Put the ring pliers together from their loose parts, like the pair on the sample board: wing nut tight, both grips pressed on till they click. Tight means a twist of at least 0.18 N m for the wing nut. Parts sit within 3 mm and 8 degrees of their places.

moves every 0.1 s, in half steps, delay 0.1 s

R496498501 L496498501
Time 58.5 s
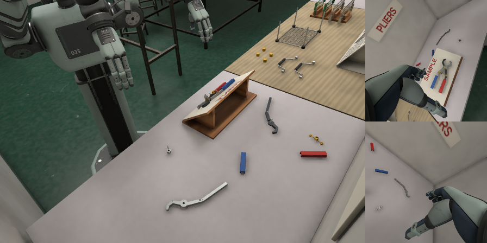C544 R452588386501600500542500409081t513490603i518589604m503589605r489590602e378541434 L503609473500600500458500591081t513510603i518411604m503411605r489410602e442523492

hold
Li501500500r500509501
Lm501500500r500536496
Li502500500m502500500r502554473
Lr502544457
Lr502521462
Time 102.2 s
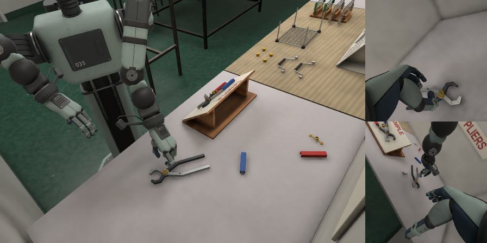C544 R410626381500600500589500454081t513490603i518589604m503589605r489590602e324551389 L468654363487598488432500573017t514481590i514441591m505463562r492466555e465551428

B508526500
R512498505501500502500 B511539500
B514550501
B515556501
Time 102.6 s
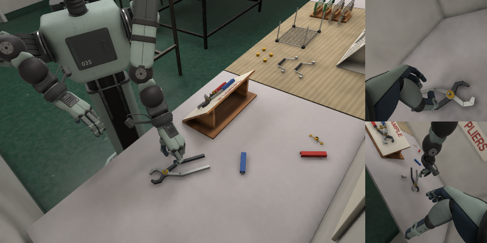C544 R419626382501600500589499454081t513490603i518589604m503589605r489590602e336551390 L477654364487598488432500573017t514481590i514441591m505463562r492466555e476551429

L501498504 B516558501
L494496502500500500500 B516557501
B515551500
L496498501 B512543500
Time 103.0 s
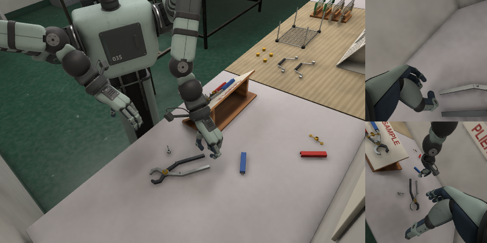C544 R447626385500600500589500454081t513490603i518589604m503589605r489590602e360551393 L504654368486598488432499573017t514481590i514441591m505463562r492466555e501551433

B509531500
B505518500
hold
R487500500
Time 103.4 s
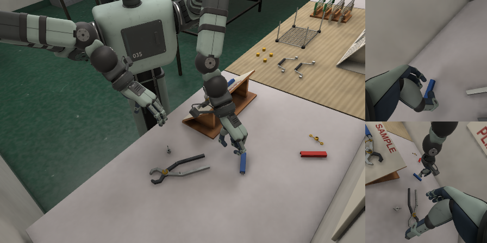C544 R462626387500600500589501454081t513490603i518589604m503589605r489590602e375551395 L520654370486598488432499573017t514481590i514441591m505463562r492466555e516550435

hold
hold
hold
hold
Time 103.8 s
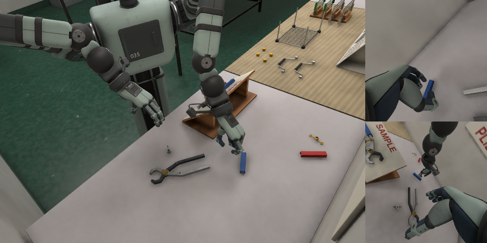C544 R460626387500600500589500454081t513490603i518589604m503589605r489590602e375551395 L517654370487598488432500573017t514481590i514441591m505463562r492466555e516551435

hold
hold
hold
hold
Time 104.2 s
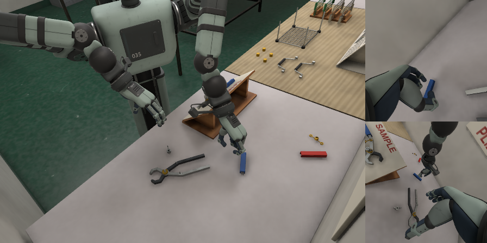C544 R461626387500600500589500454081t513490603i518589604m503589605r489590602e375551395 L518654370486598488432499573017t514481590i514441591m505463562r492466555e516551435

Lt500500501i500499502
Lt500504506i500494508m499500508
Lt500514513i501483513m499492526
Lt501523512i504476510m499468539
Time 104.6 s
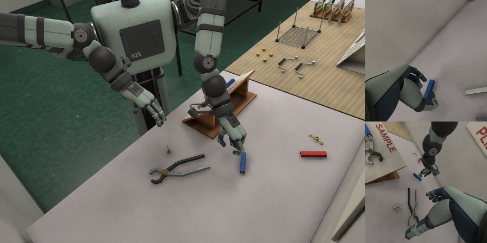C544 R461626387500600500589500454081t513490603i518589604m503589605r489590602e375551395 L518654370486598488432499573018t514482592i514438595m505464564r492466555e516551435

Lt501524507i504480505m501455534
Lt499516501i502488500m501459516
Li503496500m501474503
Lt498503499i502498500m500487499
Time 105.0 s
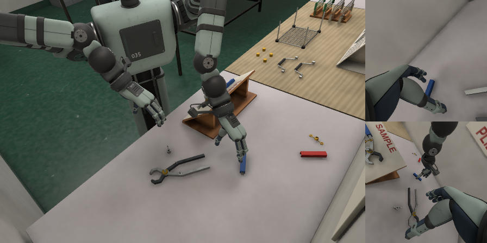C544 R461626387500600500589500454081t513490603i518589604m503589605r489590602e375551395 L518654370486598488432499573077t514508604i517412605m505423606r492466555e516551435

hold
hold
L517498507499492498500t500499500i501501500m500501500
L537496511501482497500t500495501i501505501
